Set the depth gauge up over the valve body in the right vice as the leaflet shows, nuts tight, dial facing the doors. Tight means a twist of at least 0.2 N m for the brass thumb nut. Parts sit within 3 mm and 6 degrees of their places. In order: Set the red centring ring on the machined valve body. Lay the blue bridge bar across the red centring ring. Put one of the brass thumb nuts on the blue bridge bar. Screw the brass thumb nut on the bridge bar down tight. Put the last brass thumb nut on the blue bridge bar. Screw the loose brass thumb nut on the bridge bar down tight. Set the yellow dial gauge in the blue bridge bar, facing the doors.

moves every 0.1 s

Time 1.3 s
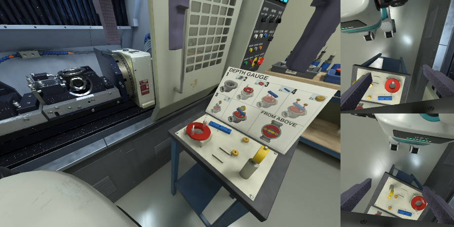C537 R543507268500600500414500552128e575468206 L487505306500600500414501552128e422474289

hold
R500497500 L500497500
R500490500e500491500 L500490500e500491500
R500482500e500482500 L500482500e500482500
R500477500e499478501 L500477500e501478500
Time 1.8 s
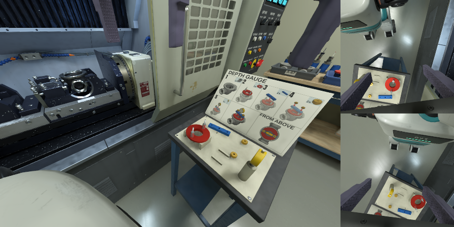C537 R543506268500600500414500552128e575469206 L486504306500600500414501552128e423475289

R500476500e499479501 L500476500e501479500
R500478500e499479501 L500478500e501479500
R500481500e500480500 L500481500e499480500
R500487500e502481498 L500487500e497481500
Le497490501
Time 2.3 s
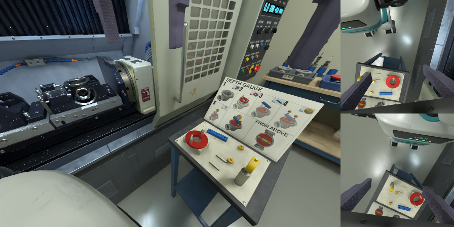C537 R543507268500600500414500552128e575468206 L487505306500600500414501552128e423474289

hold
R500500500 L500500500
hold
hold
R511506494 L508508507500494500500e505503509
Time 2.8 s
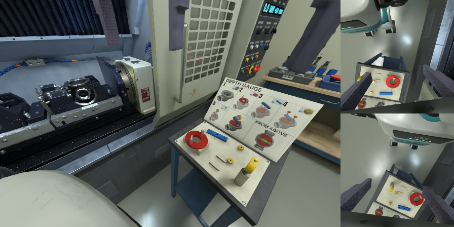C537 R543507268500600500414500552128e575468206 L487505306500600500414501552128e422474289

R524513487 L517519515500487500500e511508520
R536518482e537515482 L527528523500480500500e516509522
R541520479 L533533527500476500500e521504516
R542522478 L535538529500474500500e525502512
R542522477 L535540530501472500500e527504513
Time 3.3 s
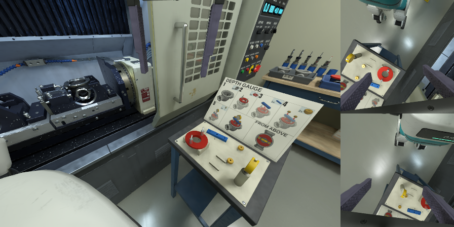C537 R564518257500600500414499552128e592475194 L503523319500600499401500510128e432477298

R542522477 L535541530501472500500e528510519
R542522477 L535543530501472499500
R542522478 L533545529501472499500
R540521478 L532546527501472499500e529517518
R534517481 L530548525501475499500e528521519
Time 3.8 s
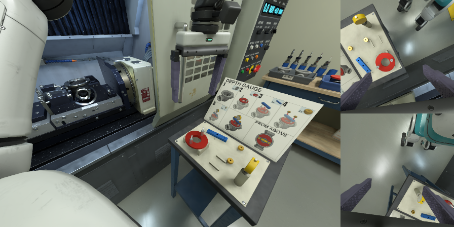C537 R586530245499600501414499552128e608490180 L521548335499600500409499458128e449483308

R526513486 L528551525501479499500e526527521
R514507493 L525553523501485499500e524528520
L522554519500491499500
L517554515501494499500
L512552511501495499500e511529515
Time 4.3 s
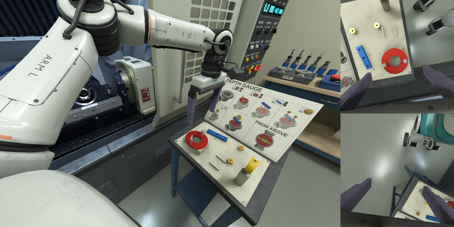C537 R592533242500600500414500552128e611496176 L532574344499600500420499440128e463498318

L507543506501496499500
L503532503500497499500
L501517501
hold
hold
hold
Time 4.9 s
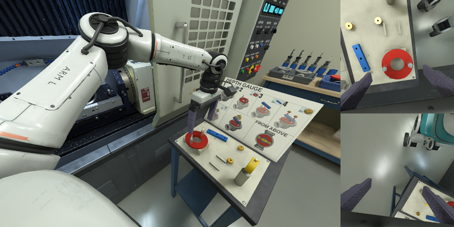C537 R592533242500600500414500552128e611495176 L534589346500600500423500436128e465506322

hold
L499511501
L498522502
L498531503
L498535503501499500500e500521509
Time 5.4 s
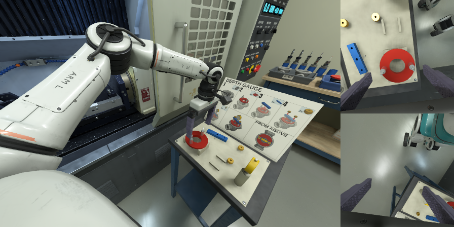C537 R592533242500600500414500552128e611495176 L533599347500600500423500436128e465510323

L499534502
L500529501500500500500
L500522500
L500515500
L500508500
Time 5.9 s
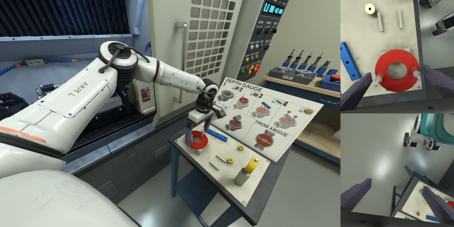C537 R592533242500600500414500552128e611495176 L533611348500600500423500436128e466518326

hold
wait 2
L500500500500500500460
L500500500500500500460
L500500500500500500460
L500500500500500500460
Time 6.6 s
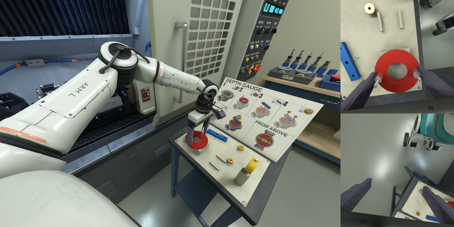C537 R592533242500600500414500552128e611495176 L533612348500600500423500436103e466518326

L500500500500500500460
L500500500500500500490
L500493500500500500490
L500483500500500500490
L501467499
L500453497
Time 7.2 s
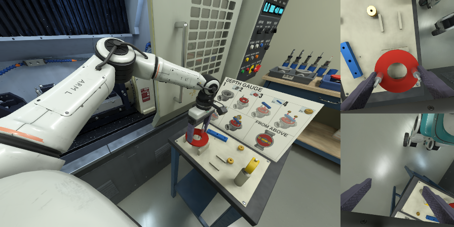C537 R592533242500600500414500552128e611495176 L533607347499600500423500436101e465515325

L498446492500501500500
L496445484500501500500e489470490
L494446477e487469488
L493447471500501500500e486471487
L492450466500502500500e485473486
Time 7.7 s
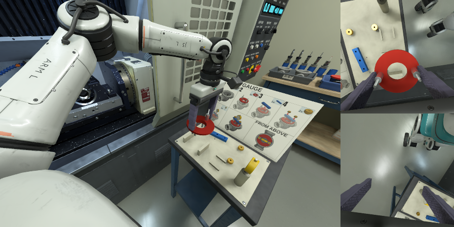C537 R592533242500600500414500552128e611495176 L531576338500600501422500437101e458500320

L490453463500502500500e485474486
L490455460499502500500e486476485
L490456458499503500500e487478484
L489458457500503500500e488479483
L489459456500502500500e489480482
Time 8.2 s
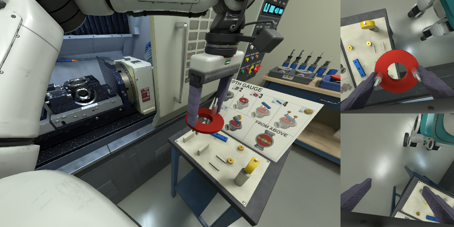C537 R592533242500600500414500552128e611496176 L526554318500600501420501441101e450487311

L489462457499502500500e492482482
L490465459499502501500e493483482
L492469466499502501500e495486484
L494476473500502500500
L496485483
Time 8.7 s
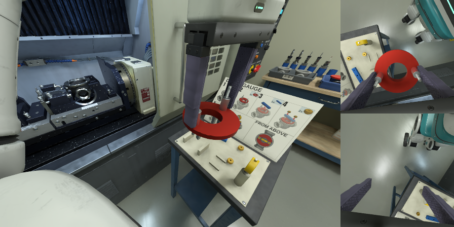C537 R592533242500600500414500552128e611495176 L520534296500600501417500444101e446478302

L498493493
hold
L501499500499500500500
hold
L500499500 B498500503
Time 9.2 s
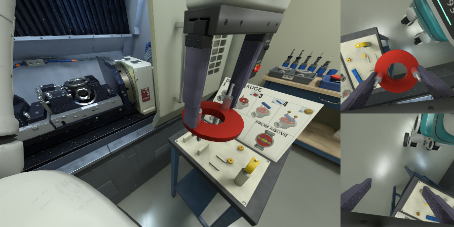C537 R592533242500600500414500552128e611495176 L520533294500600500417500444101e446478302

B494500510
B487500521
B480499532
R498499499 L498498499 B473499543
B467499552
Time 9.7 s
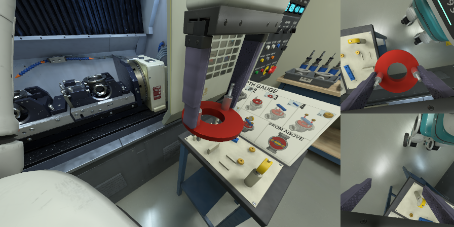C537 R591533242500600500414500552128e610495176 L519533294500600500417500444101e446478302

B463498560
B459497566
R500500500 B456497571
B453497575
L499499499 B452497577
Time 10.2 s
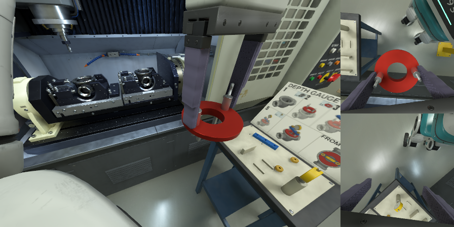C537 R591533242500600500414500552128e610495176 L519533294500600500417500444101e446478302

B453496578
B454496576
L501498500 B455497572
B458498567
B462498562
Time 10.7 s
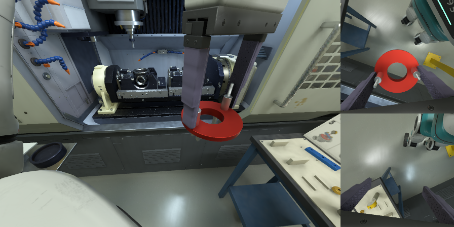C537 R591533242500600500414500552128e611495176 L519533294500600500417500444101e446478302

L501499500 B467498554
B472498545
B479499535
R501500499 L501499500 B485500525
B492500514
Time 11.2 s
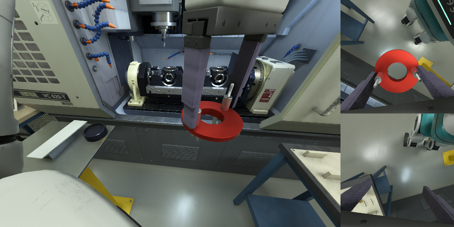C537 R592532242500600500414500552128e611495176 L519533294500600500417500444101e446478302

L502499500 B499500504
B507500499
B515500499
B524500500
B532500500
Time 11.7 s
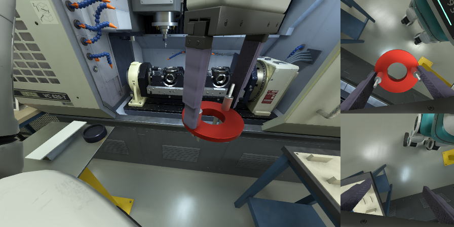C537 R592532242500600500414500552128e611496176 L520533294500600500417500444101e446478302

R501501501 B539500500
B545500500
B551500500
B557500500
B562500500
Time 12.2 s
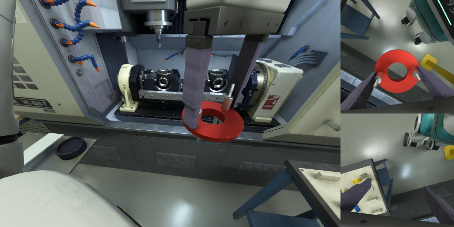C537 R592533242500600500414500552128e613496179 L520533294500600500417500444101e448478305

B565500500
B567500500
B569500500
B570500500
B569500500
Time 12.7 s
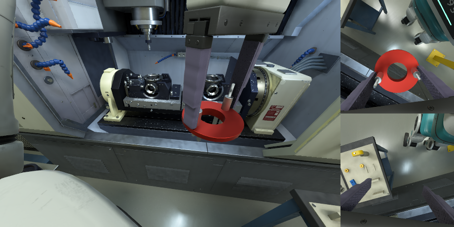C537 R592533242500600500414500552128e611496176 L520533294500600500417500444101e446478302

B567500500
B564500500
B561500499
B557500499
B551500500
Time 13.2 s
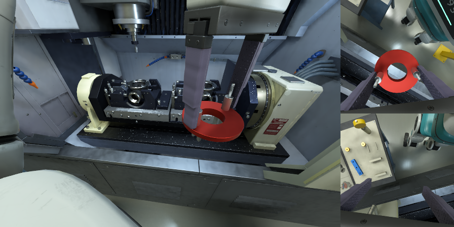C537 R592533242500600500414500552128e611496176 L520533294500600500417500444101e446478301

B545500500
B538500500
B531500500
B523500500
B515500500
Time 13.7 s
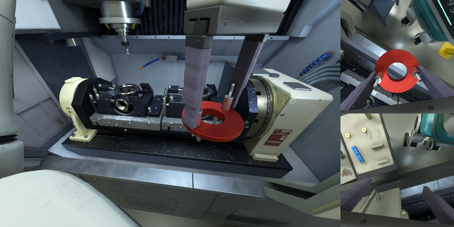C537 R592533242500600500414500552128e610495176 L520533294500600500417500444101e446478301

B507500500
B502500494
B500500482
B500500467
R501500499 B500500453
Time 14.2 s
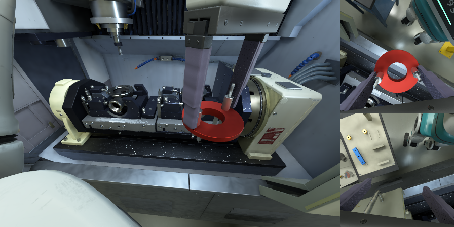C537 R592533242500600500414500552128e610495174 L520533294500600500417500444101e448478302

B501500442
R500500498 L501499499 B501500435
B501500430
B501500429
B501500431
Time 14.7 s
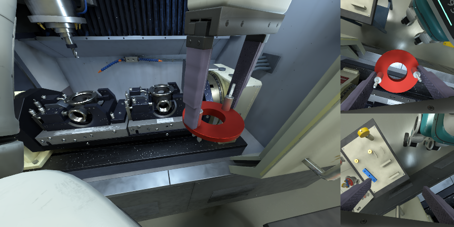C537 R592533242500600500414500552128e610496172 L520533294500600500417500444101e449478303

B500500437
B500500445
B500500456
B500500470
R500500501 B500500485
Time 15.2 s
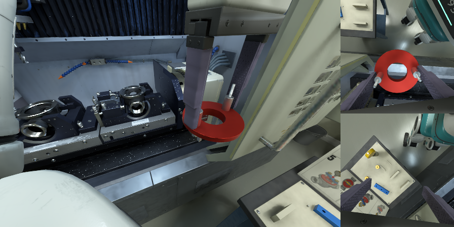C537 R592533242500600500414500552128e611496176 L520533294500600500417500444101e446478302

R499500502 L498498501
hold
L499499500
hold
hold
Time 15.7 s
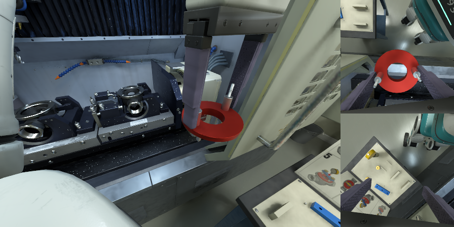C537 R591533242500600500414500552128e611496176 L519533294500600500417500444101e446478302

hold
L498499502
L491499510500501500500
L483499521501502500500
L474499533501502501500
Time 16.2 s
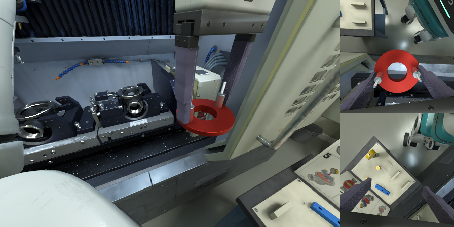C537 R591533242500600500414500552128e611496176 L517533297500600500416500445101e442480304

L467499540501503501500e472513511
L464499544501504501500e470514510
L462499546502504502500e471515509
L462500547502503502500e473516508
L462500548502503501500e475517507
